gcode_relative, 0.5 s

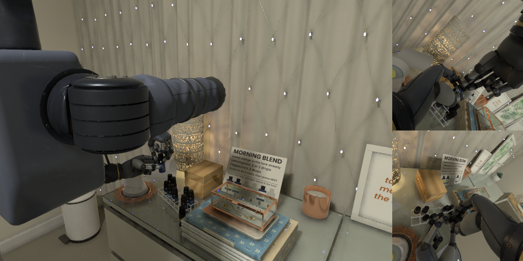R 444 41 205, 0 0 -100, 54 -84 0, 17, tips 15 29 125, 24 61 126, 6 60 126, -10 40 66, -21 39 59. L 444 48 174, 44 -90 -5, -90 -44 0, 18, tips 15 -28 124, 24 -61 126, 6 -62 125, -11 -43 56, -22 -42 51. Base. Camera -145 -527 545, 78 55 -28, 57 -82 -1

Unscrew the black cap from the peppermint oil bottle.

T1 G91 G1 X0.0 Y0.0 Z0.0 A0.0 B0.0 C0.0 S0.0
T1 M100 (thumb) 2.9 24.7 -9.4
T1 M100 (index) -2.4 -13.2 -4.5
T1 M100 (middle) -0.9 -12.2 -4.7
T1 M100 (ring) 0.1 -0.1 -4.6
T1 M100 (little) 0.8 1.0 -4.3
T2 G91 G1 X0.0 Y0.0 Z0.0 A0.0 B0.0 C0.0 S3.5
